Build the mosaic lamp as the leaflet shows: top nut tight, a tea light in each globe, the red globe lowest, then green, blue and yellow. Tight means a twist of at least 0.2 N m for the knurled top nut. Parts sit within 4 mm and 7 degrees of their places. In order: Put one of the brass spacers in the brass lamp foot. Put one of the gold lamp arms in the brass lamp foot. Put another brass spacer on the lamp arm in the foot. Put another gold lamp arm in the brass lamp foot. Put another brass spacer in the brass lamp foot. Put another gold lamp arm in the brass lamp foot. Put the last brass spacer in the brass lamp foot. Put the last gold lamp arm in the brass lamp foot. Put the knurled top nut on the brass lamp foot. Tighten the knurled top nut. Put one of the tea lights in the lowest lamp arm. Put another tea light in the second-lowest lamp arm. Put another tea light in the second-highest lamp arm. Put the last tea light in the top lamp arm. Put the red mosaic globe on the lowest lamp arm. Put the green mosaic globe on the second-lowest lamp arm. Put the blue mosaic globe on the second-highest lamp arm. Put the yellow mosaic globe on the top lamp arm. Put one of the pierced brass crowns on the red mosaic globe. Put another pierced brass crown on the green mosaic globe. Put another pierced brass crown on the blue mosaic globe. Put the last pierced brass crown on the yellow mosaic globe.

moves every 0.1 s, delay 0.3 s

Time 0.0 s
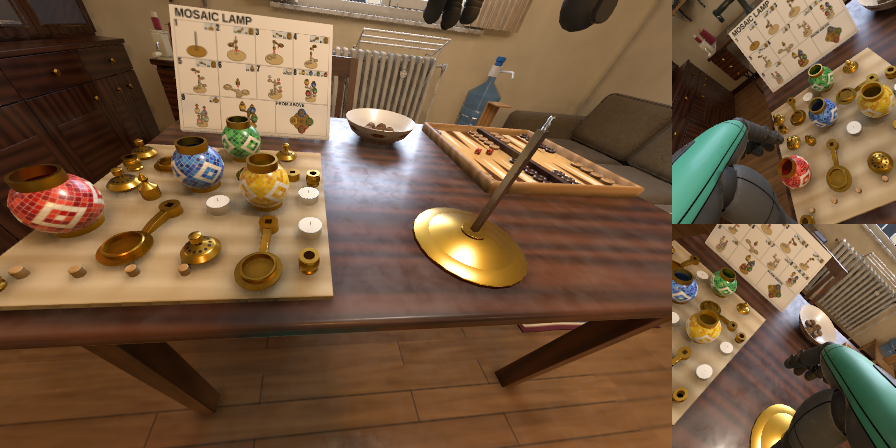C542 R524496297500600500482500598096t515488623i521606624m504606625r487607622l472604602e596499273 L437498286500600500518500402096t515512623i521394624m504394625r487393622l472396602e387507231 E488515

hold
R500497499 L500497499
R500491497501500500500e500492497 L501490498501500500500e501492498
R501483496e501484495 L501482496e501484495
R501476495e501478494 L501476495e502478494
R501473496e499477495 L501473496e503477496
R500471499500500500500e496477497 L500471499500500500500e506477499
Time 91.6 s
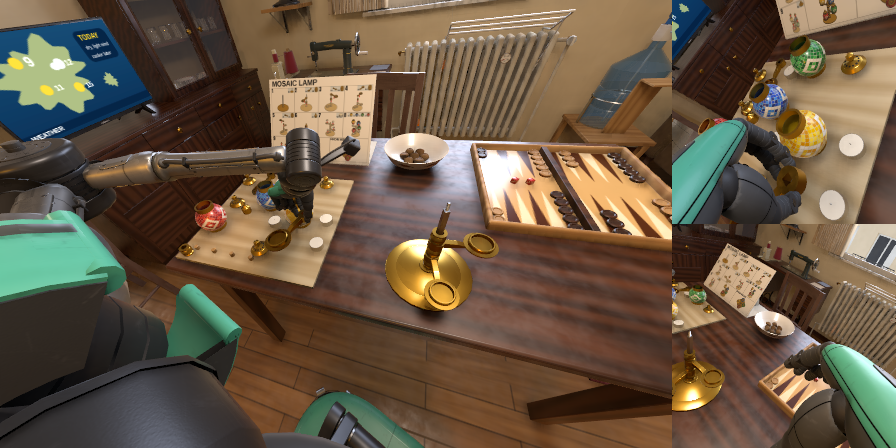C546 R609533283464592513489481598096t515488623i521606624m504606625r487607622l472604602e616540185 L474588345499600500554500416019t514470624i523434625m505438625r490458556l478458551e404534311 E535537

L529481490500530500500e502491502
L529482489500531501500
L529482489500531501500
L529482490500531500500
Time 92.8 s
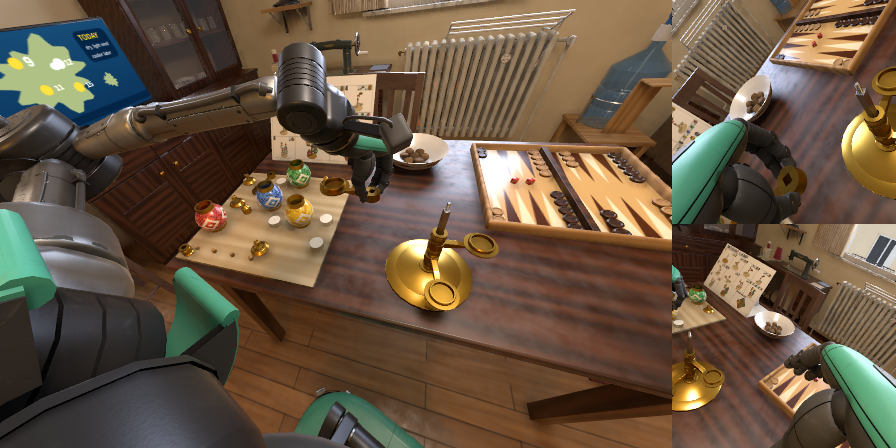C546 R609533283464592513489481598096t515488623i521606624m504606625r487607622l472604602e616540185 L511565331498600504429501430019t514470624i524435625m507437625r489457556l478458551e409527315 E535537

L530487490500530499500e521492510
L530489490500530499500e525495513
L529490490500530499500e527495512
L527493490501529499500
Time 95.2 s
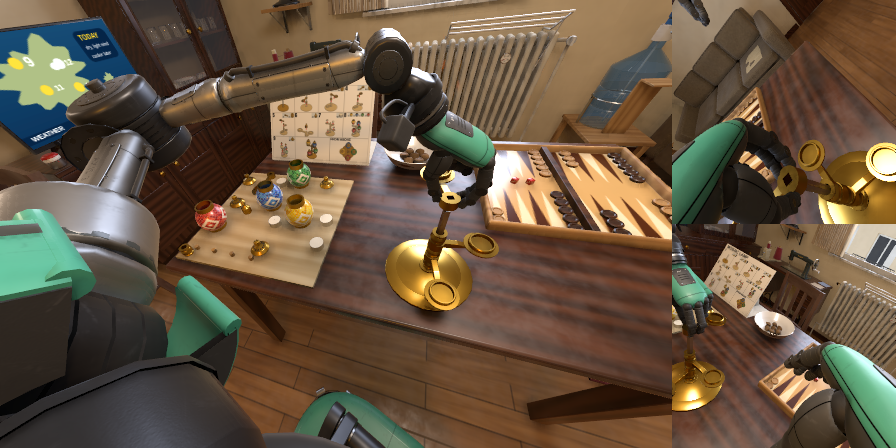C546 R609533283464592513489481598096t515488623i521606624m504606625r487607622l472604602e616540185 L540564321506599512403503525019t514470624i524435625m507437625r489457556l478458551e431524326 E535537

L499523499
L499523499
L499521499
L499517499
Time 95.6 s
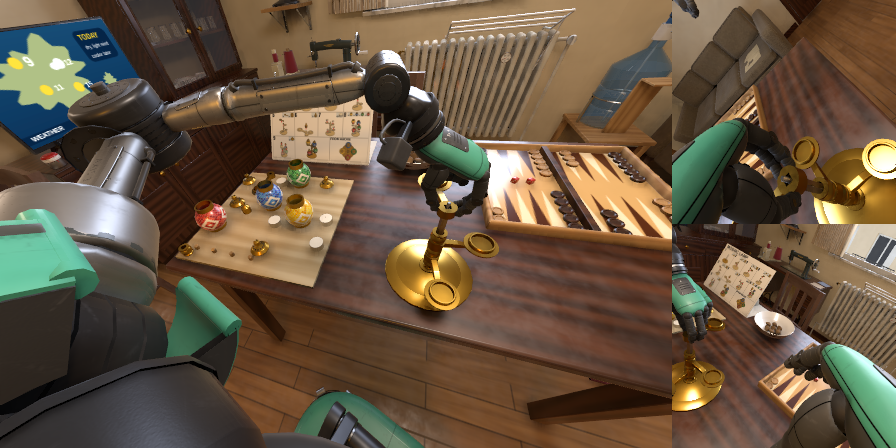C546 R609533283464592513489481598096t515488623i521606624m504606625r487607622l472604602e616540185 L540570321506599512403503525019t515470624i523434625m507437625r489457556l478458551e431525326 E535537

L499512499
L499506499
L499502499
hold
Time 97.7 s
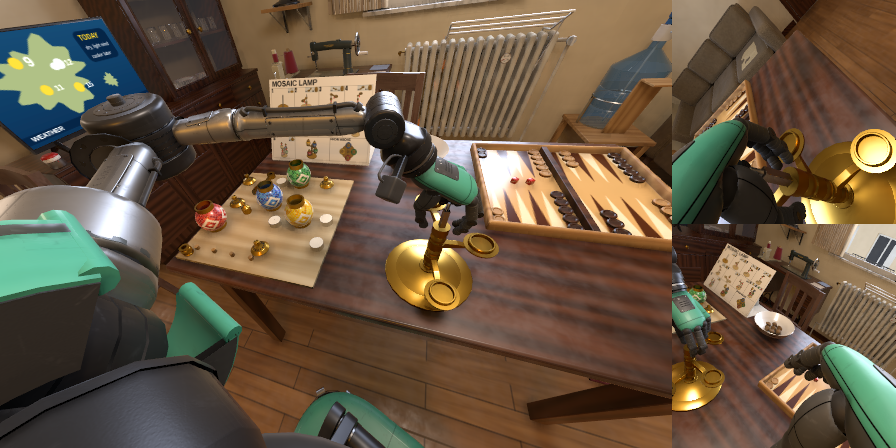C546 R609533283464592513489481598096t515488623i521606624m504606625r487607622l472604602e616540185 L540579320506599512403503525041t515481624i524426625m507425625r490460564l478460558e431529326 E535537

L497467497e498487498
L495457497l501501501e497484497
L491450496e495484496
L485448495e492487495
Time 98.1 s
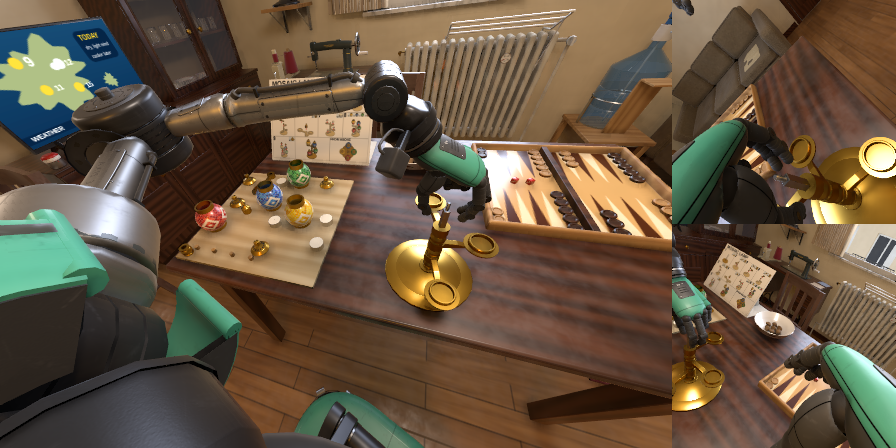C546 R609533283464592513489481598096t515488623i521606624m504606625r487607622l472604602e616540185 L540569320506599512403503525041t515481624i524426625m507425625r490460566l478460559e431527326 E535537

L477451494499501500500e487489492
L470454494499502501500e482492491
L463459496499502501500e478496489
L458465498499502501500e474500487
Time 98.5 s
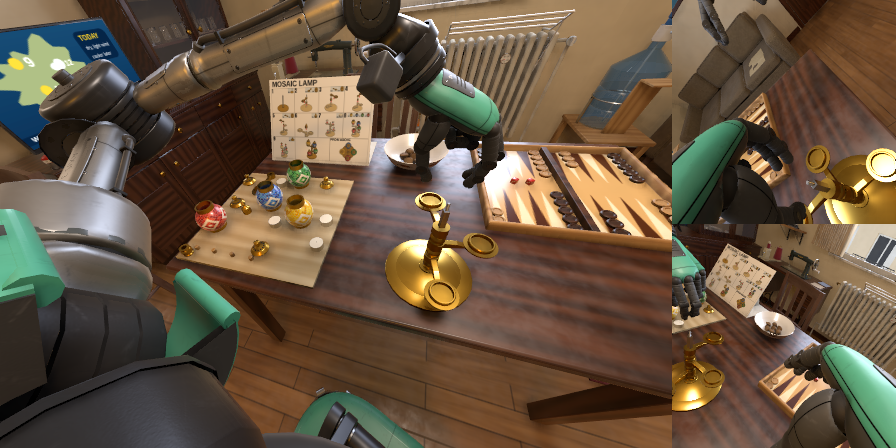C546 R609533283464592513489481598096t515488623i521606624m504606625r487607622l472604602e616540185 L535548319506599512403503525041t515481624i524426625m507425625r490460566l479461560e428521324 E535537

L453472500499502501500e471505485
L449478501498503501500e470509483
L447483502498503502500e470510481
L446487502498503502500
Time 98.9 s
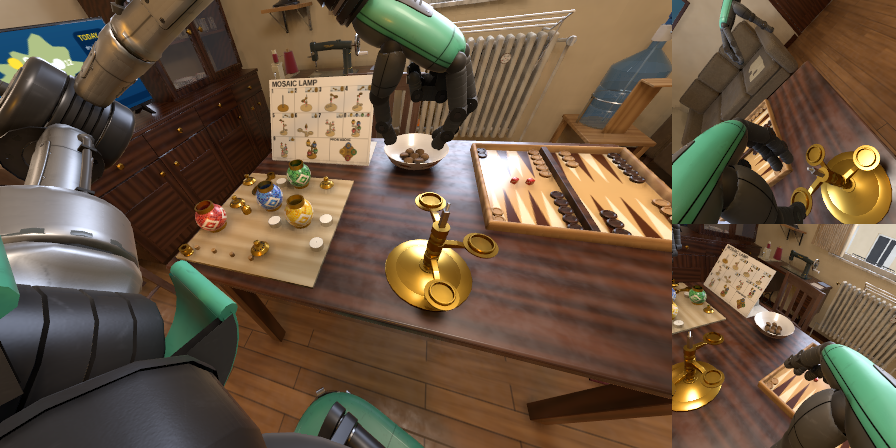C546 R609533283464592513489481598096t515488623i521606624m504606625r487607622l472604602e616540185 L519532317506599511404503528041t515481624i524426625m507425625r490460566l479461560e419519319 E535537

L445492503499503502500
L444496504499503501500
L444499505498503502500
L444502506
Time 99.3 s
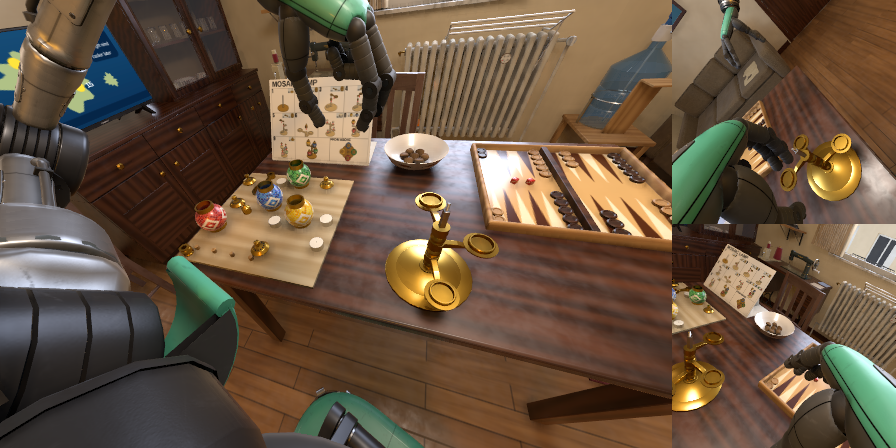C546 R609533283464592513489481598096t515488623i521606624m504606625r487607622l472604602e616540185 L496525318506599508405503531041t515481624i524426625m507425625r490460566l479461560e406523311 E535537

L445504507499502502500
L446506508499503502500
L447508509498503502500e487515480
L446511510498503502500e489515481
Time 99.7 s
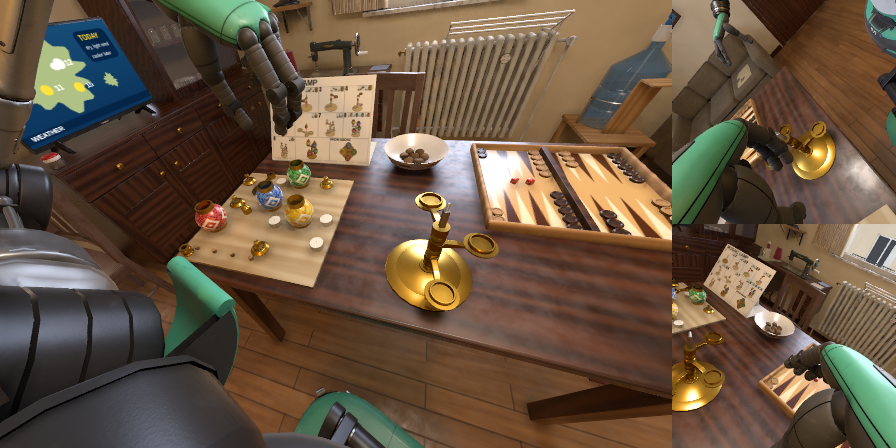C546 R609533283464592513489481598096t515488623i521606624m504606625r487607622l472604602e616540185 L473525320505600507406502534041t515481624i524426625m507425625r490460566l479461560e395531300 E535537

L448512510e492514482
L453512509499502501500e494511484
Re500499501 L457514509499503502500e492503482
Re500499501 L457516510499503502500e489489474
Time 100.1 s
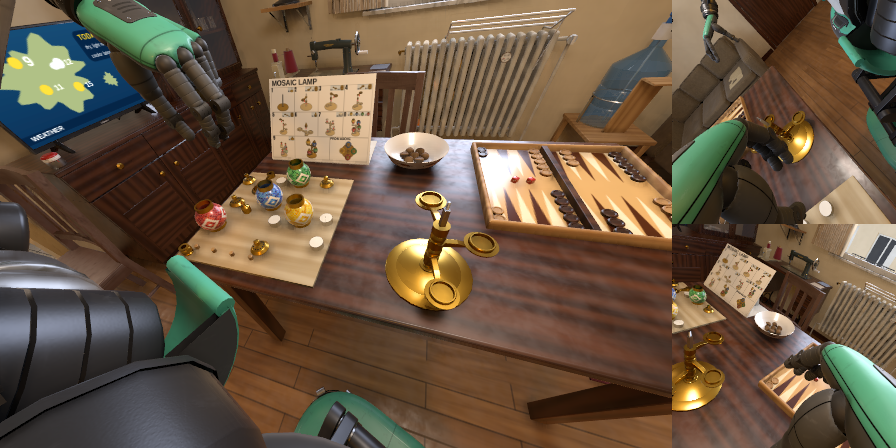C546 R609533283464592513489481598096t515488623i521606624m504606625r487607622l472604602e616540185 L450528323504600505408502539041t515481624i524426625m507425625r490460566l479461560e388537290 E535537

L455518510499502502500e488479468
L454520510499502502500e490475469
L453522511499502502500e494475475
L454526512499502501500e497479482
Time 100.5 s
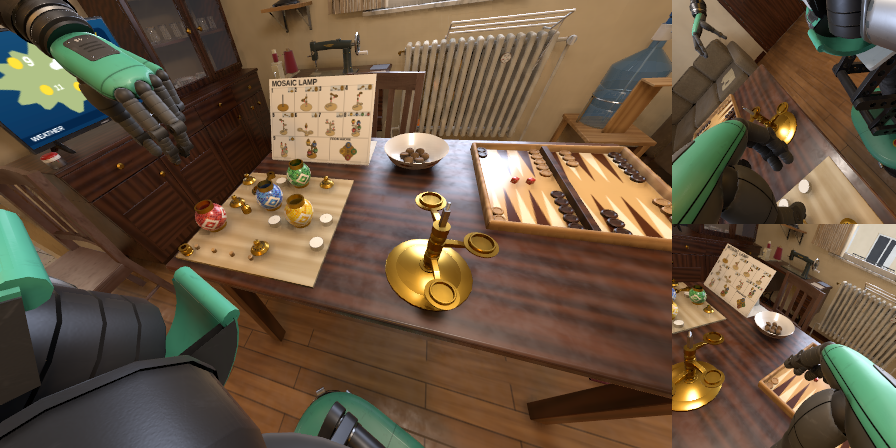C546 R609533283464592513489481598096t515488623i521606624m504606625r487607622l472604602e616540185 L431535327503600503409502542041t515481624i524426625m507425625r490460566l479461560e384538281 E535537

L455529513500502501500e500483491
L457532514500502501500e501487497
L459535514499502502500e502486502
L463538514500502502500e503485507
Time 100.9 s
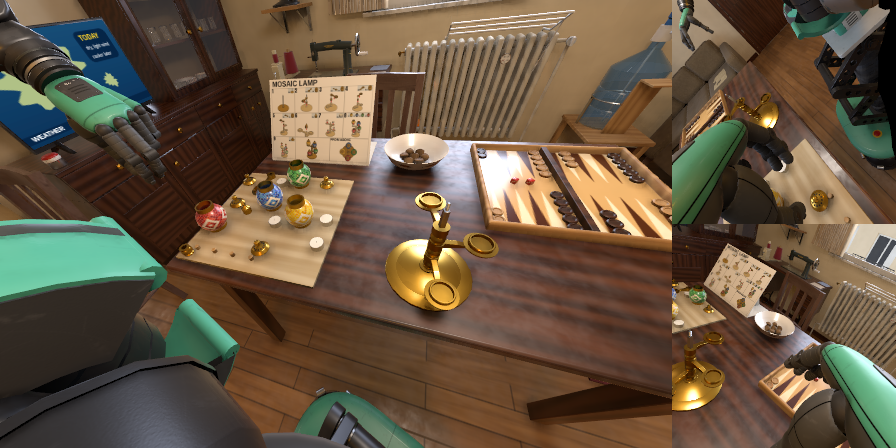C546 R609533283464592513489481598096t515488623i521606624m504606625r487607622l472604602e616540185 L412545332503600501410502544041t515481624i524426625m507425625r490460566l479461560e382529271 E535537

L467541514500502502500e504492511
L472545513500502501500e503504515
L477548513
L482552511500501501500
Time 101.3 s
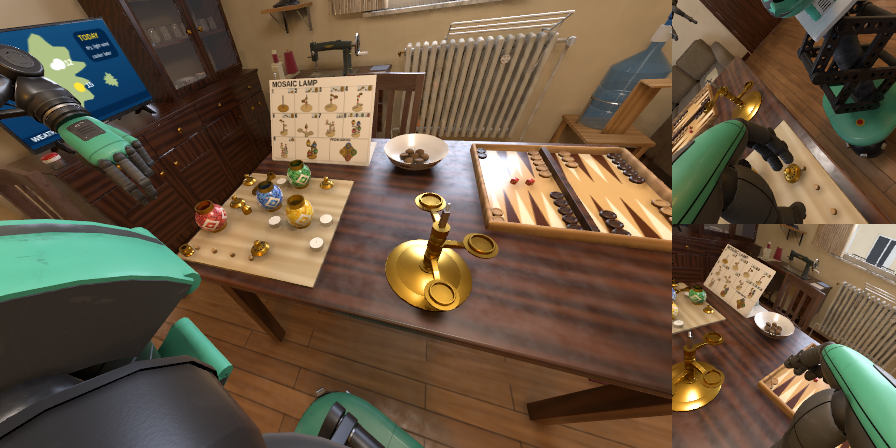C546 R609533283464592514489481598096t515488623i521606624m504606625r487607622l472604602e616540185 L395560338501600501412501547041t515481624i524426625m507425625r490460566l479461560e382522272 E535537

L487553510
L492550508
L496546505
L499536503
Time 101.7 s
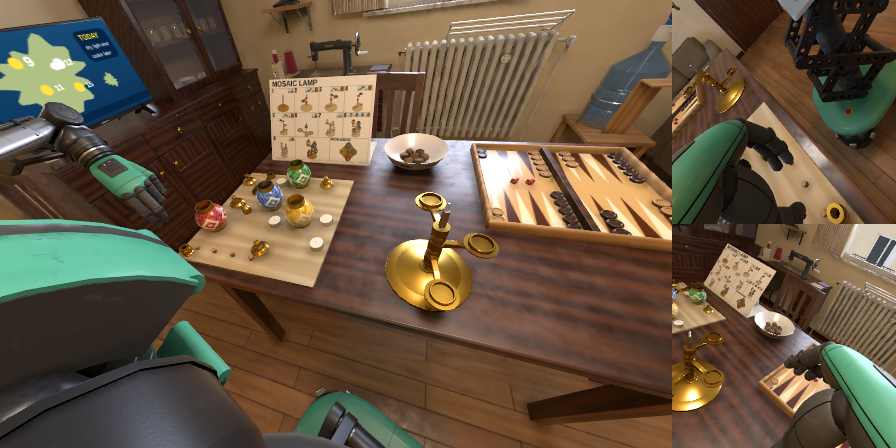C546 R609533283464592513489481598096t515488623i521606624m504606625r487607622l472604602e616540185 L386581343501600500413501549041t515481624i524426625m507425625r490460566l479461560e384525278 E535537

L499525501
L499517500
L500514500
L501509501
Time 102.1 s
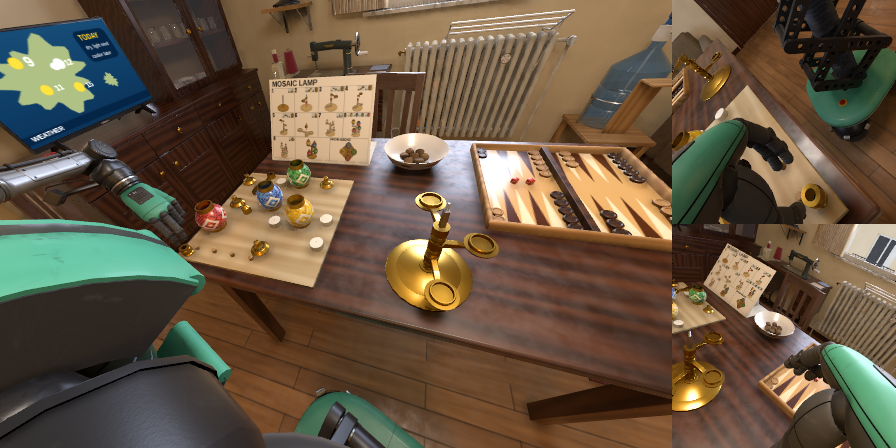C546 R609533283464592513489481598096t515488623i521606624m504606625r487607622l472604602e616540185 L384599345501600500413501549041t515481624i524426625m507425625r490460566l479461560e386529284 E535537

hold
hold
hold
L499508501
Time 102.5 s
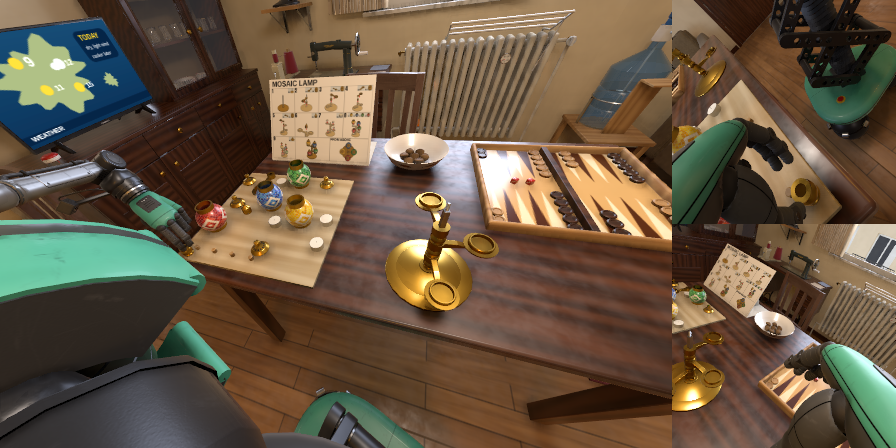C546 R609533283464592513489481598096t515488623i521606624m504606625r487607622l472604602e616540185 L384604345500600500413500549041t515481624i524426625m507425625r490460566l479461560e386530286 E535537

L498516502
L499519501
L500516500
L500509500
L500503500
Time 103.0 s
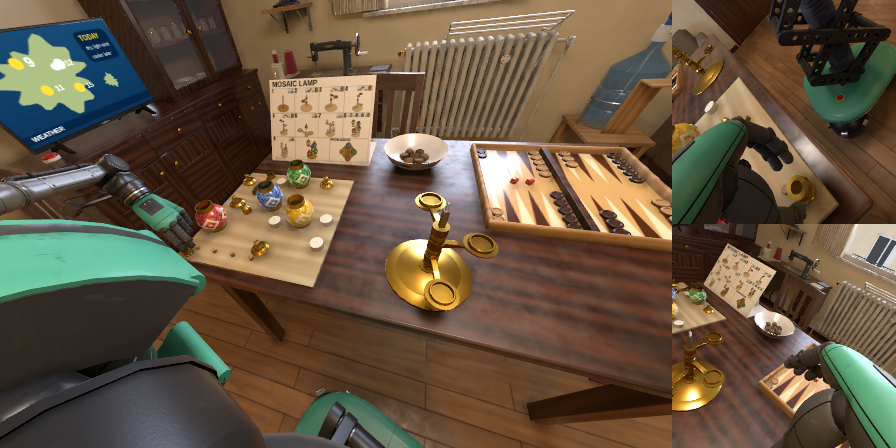C546 R609533283464592513489481598096t515488623i521606624m504606625r487607622l472604602e616540185 L383607346500600500413500549041t515481624i524426625m507425625r490460566l479461560e387531288 E535537

hold
hold
Lt500496500i500505500m500504500
hold
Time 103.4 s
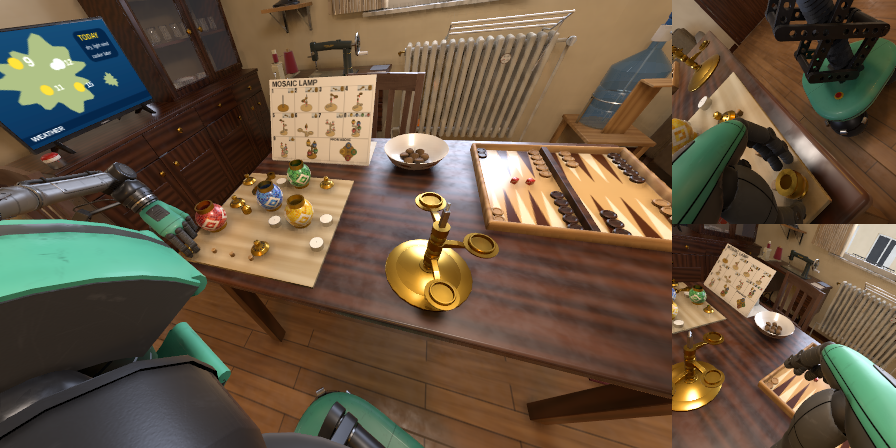C546 R609533283464592513489481598096t515488623i521606624m504606625r487607622l472604602e616540185 L383612346500600500413500549041t515481624i524426625m507425625r490460566l479461560e388532290 E535537

Lt500496500i500505500m500504500
Lt500497500i500505500m500504500
Lt500497500i500505500m500504500
Lt500497500i500505500m500504500
Lt500497500i500505500m500504500
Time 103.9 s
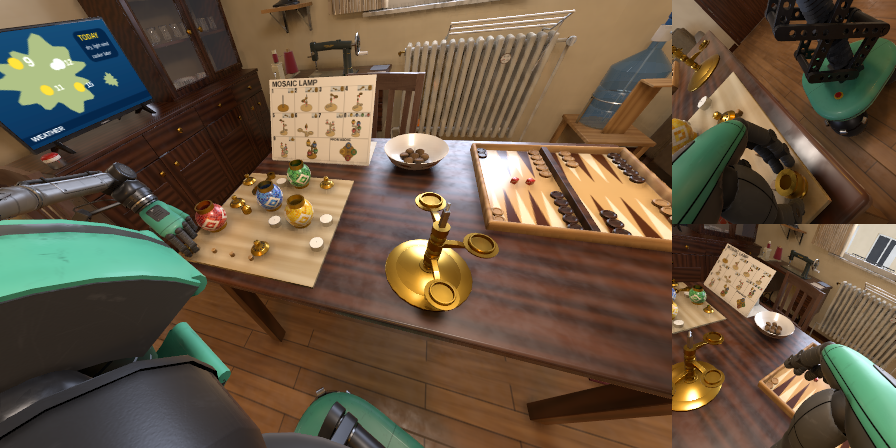C546 R609533283464592513489481598096t515488623i521606624m504606625r487607622l472604602e616540185 L383612346500600500413500549032t515478624i524431625m507429625r490460566l479461560e388532290 E535537

Lt500497500i500505500m500504500
L500499500t500501500i500500499m500504500
L500498500i500499499m500504500
L500496500m500504500
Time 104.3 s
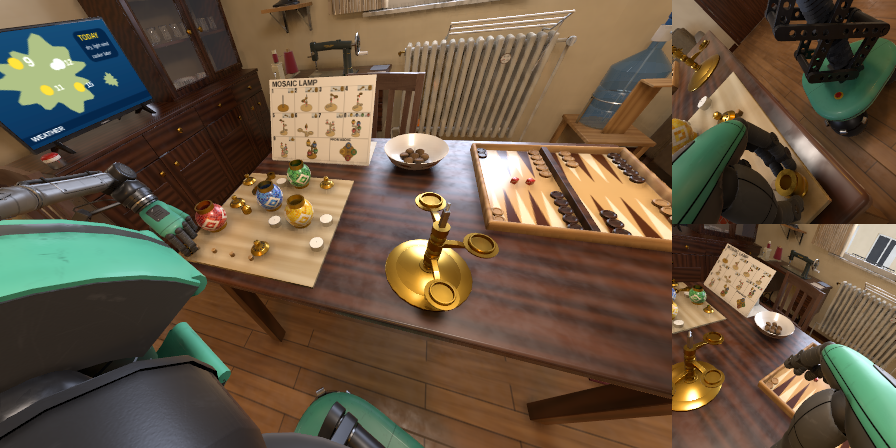C546 R609533283464592513489481598096t515488623i521606624m504606625r487607622l472604602e616540185 L383612346500600500413500549024t515475624i524436626m507435625r490460566l479461560e388532290 E535537

L500492500m500505500
L500488500i500499500m500505500
L500484500m500505500
L500482500m500505500
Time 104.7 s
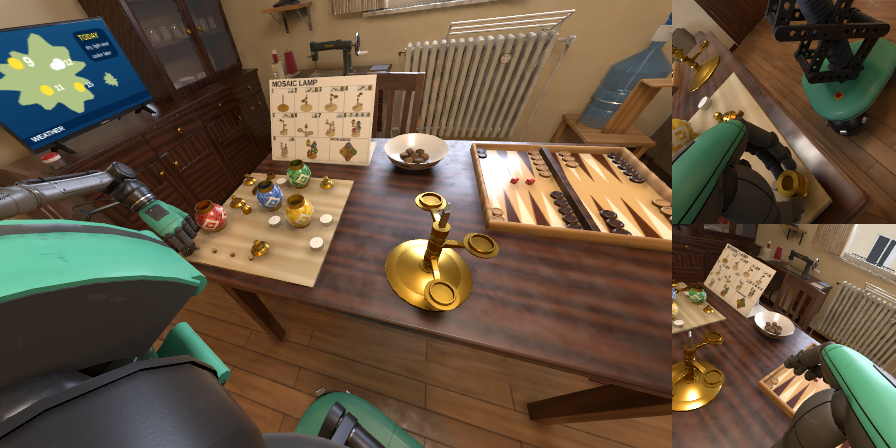C546 R609533283464592513489481598096t515488623i521606624m504606625r487607622l472604602e616540185 L383611346500600500413500549023t515476624i524436625m507439625r490460566l479461560e388532290 E535537

L499483499i500499500m500505500
L500489499t500495500i499501500m500501499
L500495500t501490498i499504499m499502498r500499498l500499498
Lt500495500i500503500m500502500r499500500l500499500
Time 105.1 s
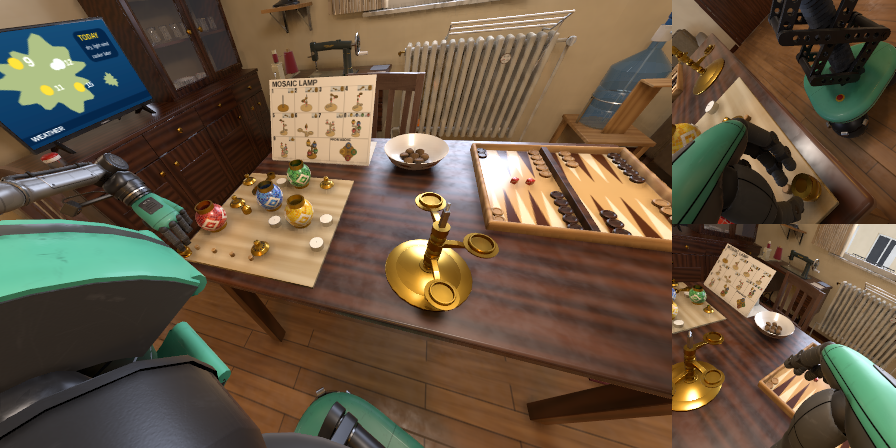C546 R609533283464592513489481598096t515488623i521606624m504606625r487607622l472604602e616540185 L383605346500600500413500549020t515476624i524435625m507446625r490460566l479461560e387530287 E535537

Lt500497501i500502501r500500501
Lt500498501i500502501r500500501l500501501
Lt500496500i500504500
Lt500495500i500505500
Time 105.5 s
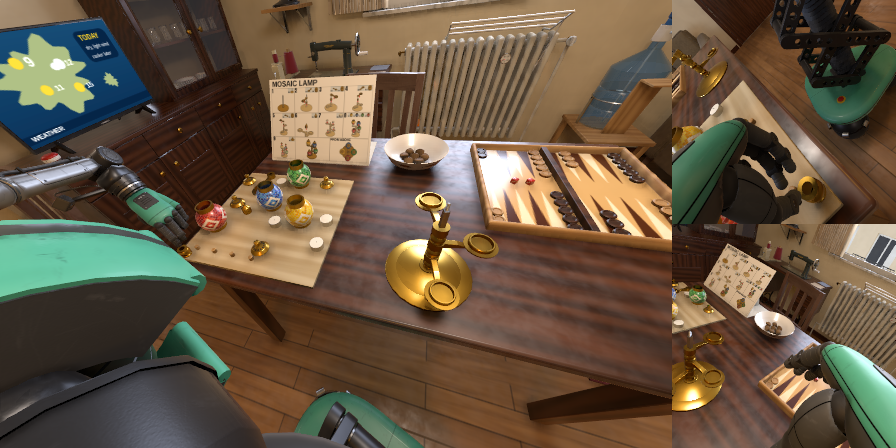C546 R609533283464592513489481598096t515488623i521606624m504606625r487607622l472604602e616540185 L383602346500600500413500549010t515469623i523438624m506449624r490460565l479460559e386530287 E535537

Lt500495500i500505500
Lt500495500i500505500
L500500499t500501500i500498500m500491500
L498503498t500508500i500491500m500486500
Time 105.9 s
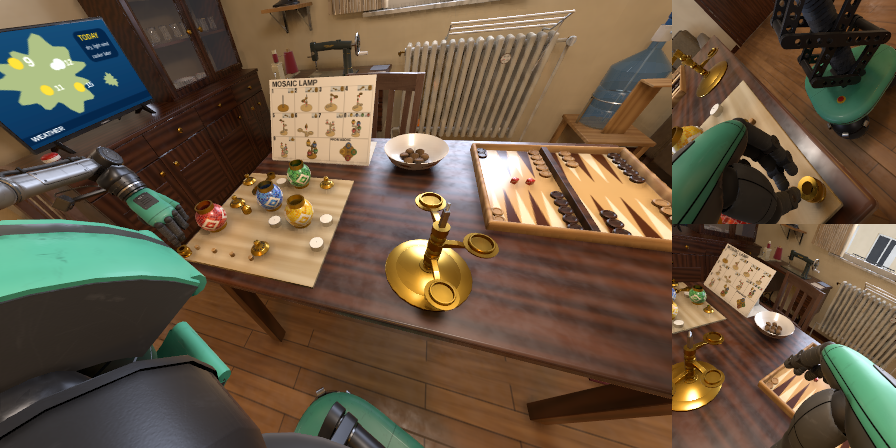C546 R609533283464592513489481598096t515488623i521606624m504606625r487607622l472604602e616540185 L383602346500600500413500549005t515465624i523442625m507450625r490460566l479461560e386530287 E535537

L497506497t500514500i500485500m500482500
L498505498t500516500i500484500m500484500
L499502499i500490500
hold
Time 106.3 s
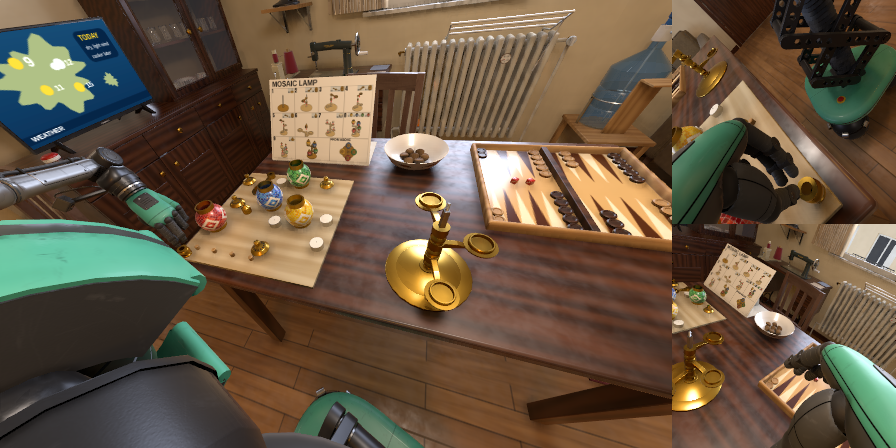C546 R609533283464592513489481598096t515488623i521606624m504606625r487607622l472604602e616540185 L383602345500600500413500549008t515465624i523441625m507442625r490460566l479461560e386530286 E535537

hold
L500508500
L500516500
L500519500
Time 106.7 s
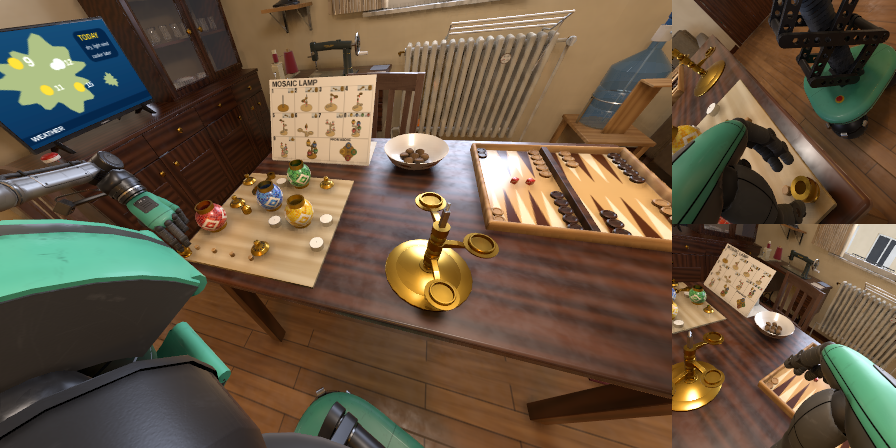C546 R609533283464592513489481598096t515488623i521606624m504606625r487607622l472604602e616540185 L382604345500600500413500549039t515480624i523426625m507426625r490460566l479461560e386530287 E535537

L499516500
L499509500
L500503500
hold
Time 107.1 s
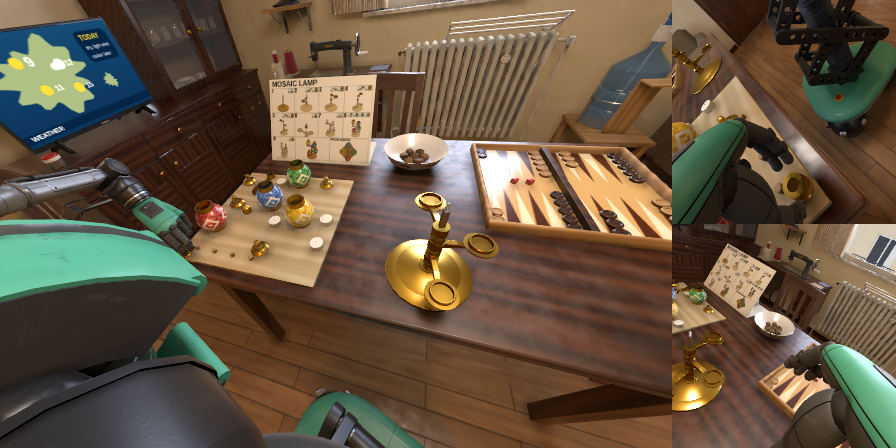C546 R609533283464592513489481598096t515488623i521606624m504606625r487607622l472604602e616540185 L382609345500600500413500549040t515481624i524426625m507426625r490460566l479461560e387531289 E535537

hold
Lt500497500i500503500m500502500
Lt500495500i500505500m500504500
Lt500495500i500505500m500504500
Lt500495500i500505500m500504500
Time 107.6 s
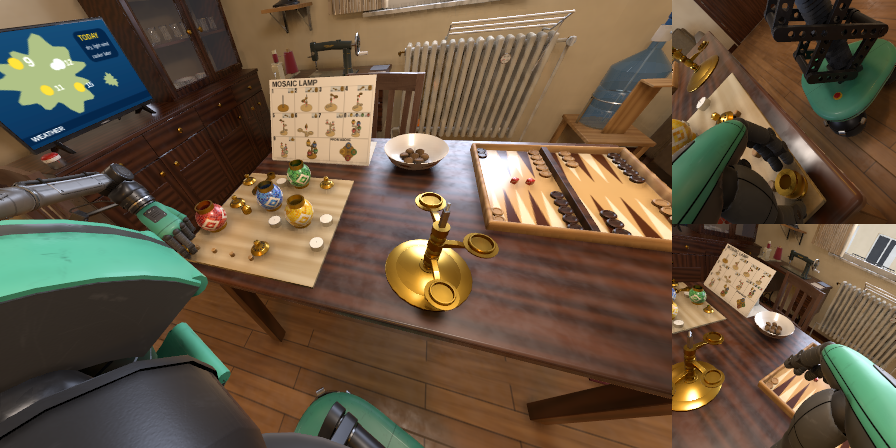C546 R609533283464592513489481598096t515488623i521606624m504606625r487607622l472604602e616540185 L382612345500600500413500549040t515481624i524426625m507426625r490460566l479461560e388532290 E535537

Lt500496500i500505500m500504500
Lt500496500i500505500m500504500
Lt499496500i500506500m500504500
Lt499501500i500501500m500504500
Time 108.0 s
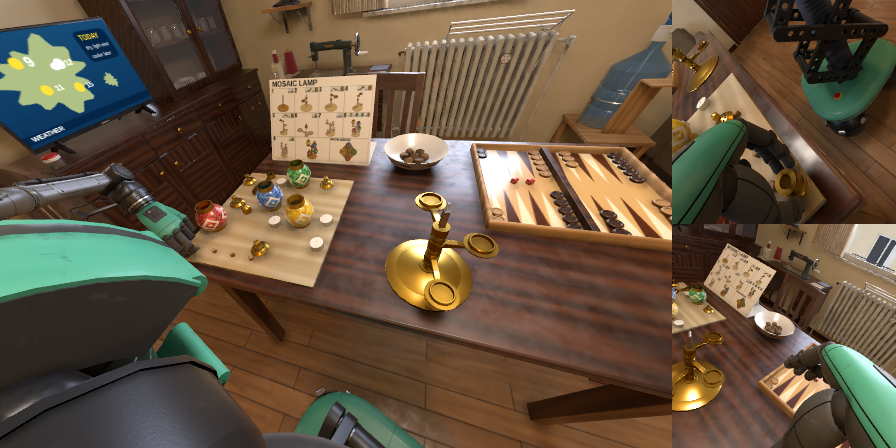C546 R609533283464592513489481598096t515488623i521606624m504606625r487607622l472604602e616540185 L382612345500600500413500549029t515475624i523432626m507431625r490460566l479461560e388532289 E535537

Lm500504500
L500499500m500505500
L500498500t501497499i500503499m499500500
L500494500t501491498i500505499m499501499r500500499l500499499
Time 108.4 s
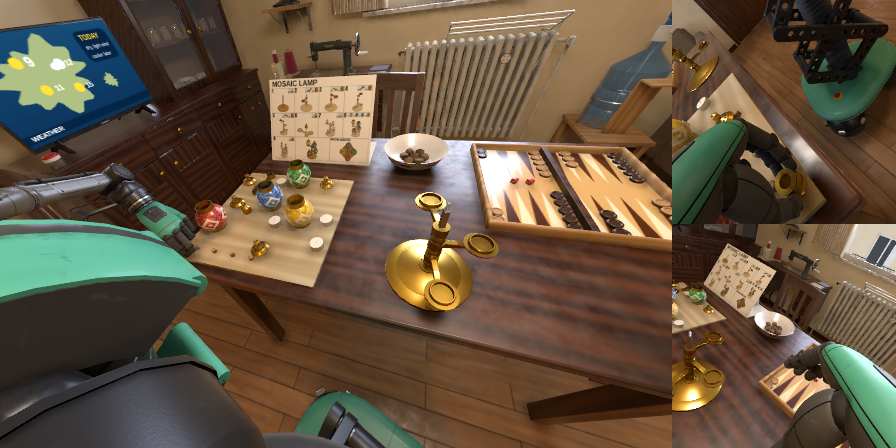C546 R609533283464592513489481598096t515488623i521606624m504606625r487607622l472604602e616540185 L382612345500600500413500549023t515474625i524436626m507436625r490460566l479461560e388532289 E535537

L500490500r500500497l501500497
L501485500l501500497
L501482499i499505499m500502499r500500497l501500497
L500482499t501492499i499506499m500503499r500500497l501500497
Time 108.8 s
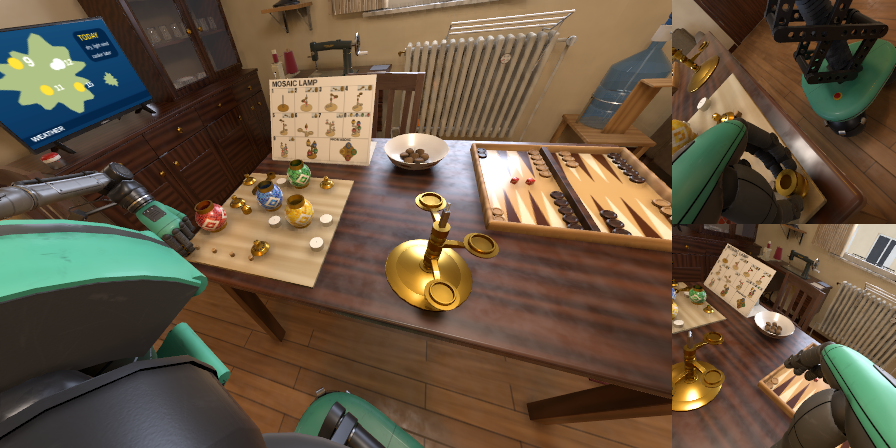C546 R609533283464592513489481598096t515488623i521606624m504606625r487607622l472604602e616540185 L382611345500600500413500549022t515474624i524436626m506437625r490460566l478461559e388532289 E535537

L500485499t501491498i499506498r500500497
L500491500t501490498i499507498m500504499r500500497l500500498
Lr500500497l500499498
Lt502489498
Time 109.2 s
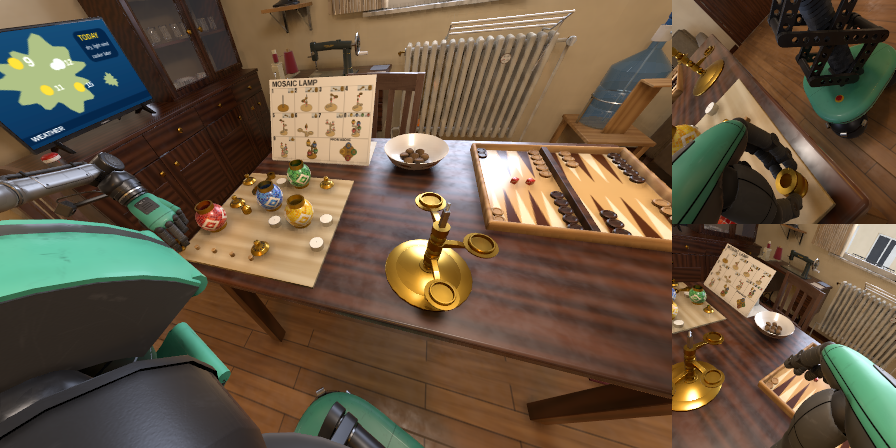C546 R609533283464592513489481598096t515488623i521606624m504606625r487607622l472604602e616540185 L382604345500600500413500549020t515473624i524437626m506437625r490460562l479461555e386530286 E535537

Li498507498r500499498l500499498
hold
Lt502489497m500504498l500499499
L504495499t502488497i499508498r499499499
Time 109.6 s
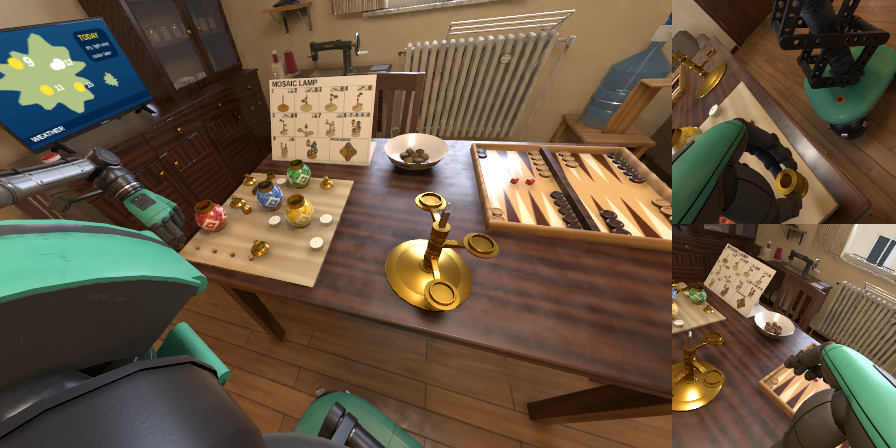C546 R609533283464592513489481598096t515488623i521606624m504606625r487607622l472604602e616540185 L382602345500600500413500549020t514472624i525437626m506438625r490460558l479460553e386529286 E535537

L511488498500498500500l500499499
L522482496500495500500r500499499
L533479494500493500500i498509497r500498499
L542478493499492500500
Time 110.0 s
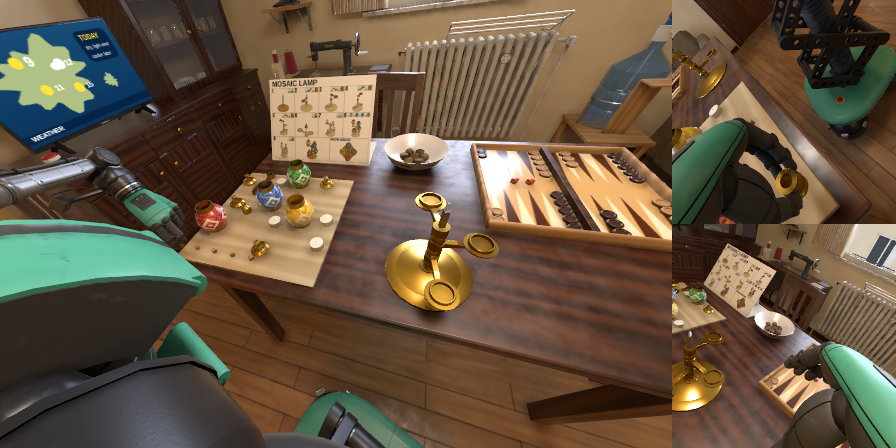C546 R609533283464592513489481598096t515488623i521606624m504606625r487607622l472604602e616540185 L383601345500600500413500549020t515472625i524437626m506438625r490459557l479459551e386529285 E535537

L546479493499490499500t501486496
L548480493500489499500
L549480493500489499500
L550480493499490499500e498497487
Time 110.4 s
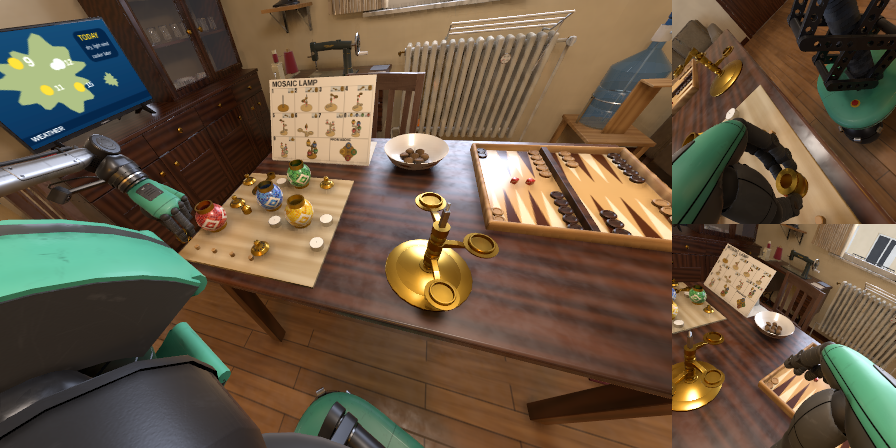C546 R609533283464592513489481598096t515488623i521606624m504606625r487607622l472604602e616540185 L396593343500600500409500541019t515472625i524437626m506438625r490457556l478458551e383525277 E535537

L550481493499490499500e498499489
L551482493500489499500
L551482492500489498500
L551483492500489498500
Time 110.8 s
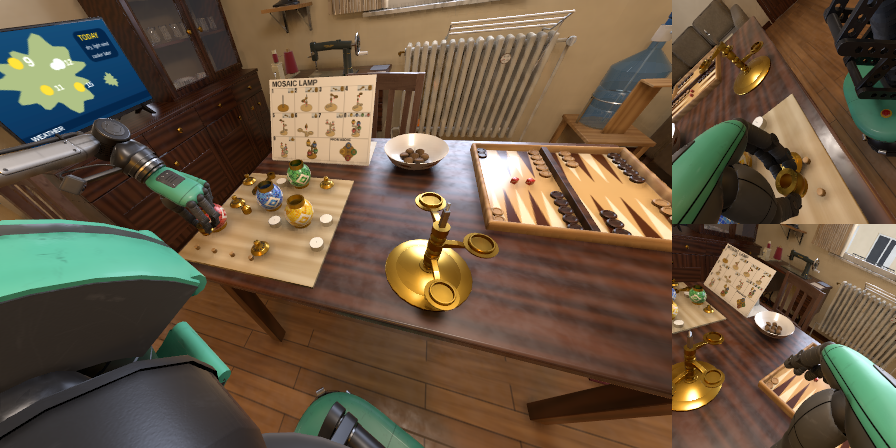C546 R609533283464592513489481598096t515488623i521606624m504606625r487607622l472604602e616540185 L416585340500600499403500526019t514472624i524437626m506438625r490457556l478458551e382522270 E535537

L551483492500489499500
L551484492500489499500
L551484492500489499500
L551484493500489499500t503487497m500505499
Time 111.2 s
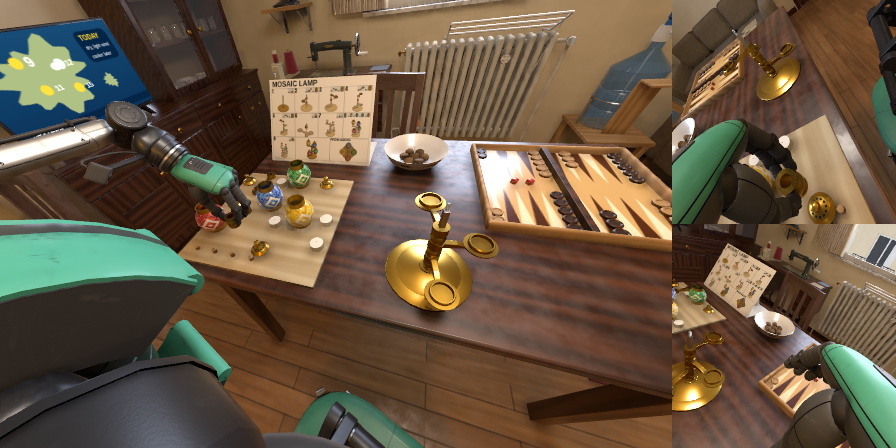C546 R609533283464592513489481598096t515488623i521606624m504606625r487607622l472604602e616540185 L441576336501600499400501509019t514472624i524437626m506438625r490457556l478458551e382521268 E535537

L552485493500490498500
L552486493500490498500
L551485492500489499500
L551485492500489499500
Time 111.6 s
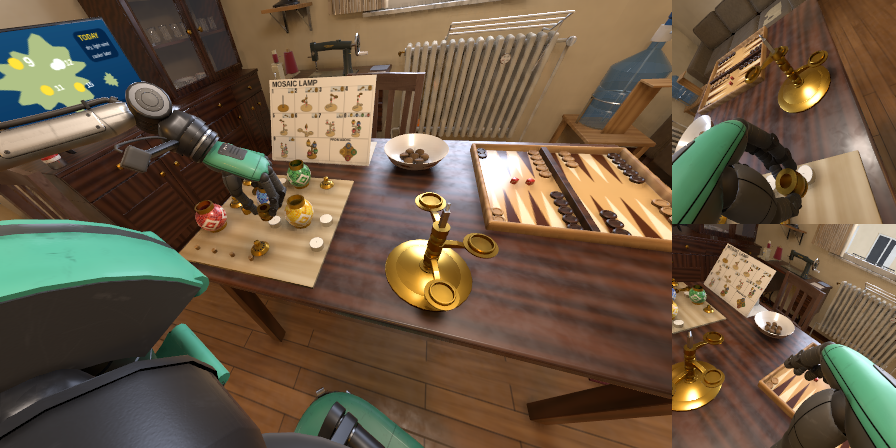C546 R609533283464592513489481598096t515488623i521606624m504606625r487607622l472604602e616540185 L459571333501600499400501495019t514472624i524437626m506438625r490457556l478458551e383519271 E535537

L552485493500489499500
L552486493500489499500
L552487493500489499500
L552488493500489499500
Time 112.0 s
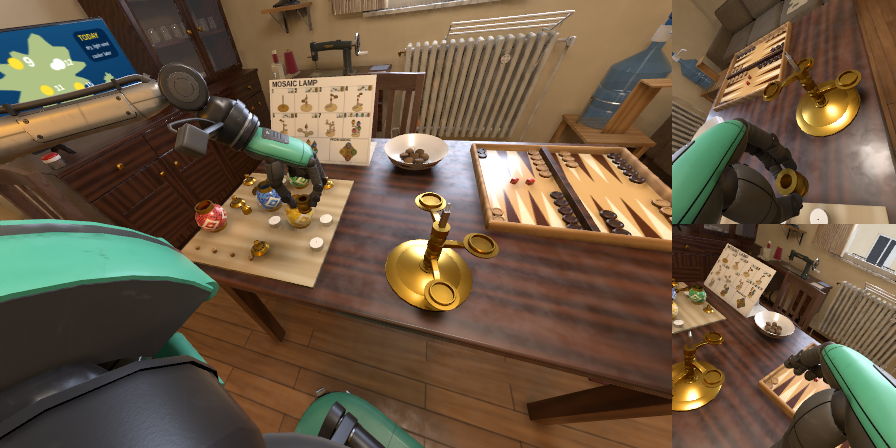C546 R609533283464592513489481598096t515488623i521606624m504606625r487607622l472604602e616540185 L481565329502600499402501479019t515472625i524437626m506439625r490457556l478458551e386520282 E535537

L552488493500489498500
L552488492500489498500e563539551
L552488491501489499500e569526543
L552490491501489500500e570515534
